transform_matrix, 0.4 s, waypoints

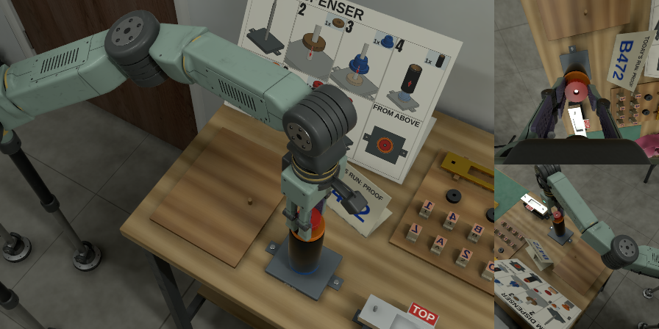R 851 -100 193, 0 1 -100, 54 84 0, 38. Camera 871 -544 1005, -14 54 -83, 98 19 -4
matrix: -0.843 0.539 -0.001 0.851 0.539 0.843 0.006 -0.100 0.004 0.004 -1.000 0.193; gripper: 0.038

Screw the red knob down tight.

matrix: -0.861 0.508 -0.002 0.851 0.508 0.861 0.006 -0.100 0.004 0.005 -1.000 0.193; gripper: 0.058
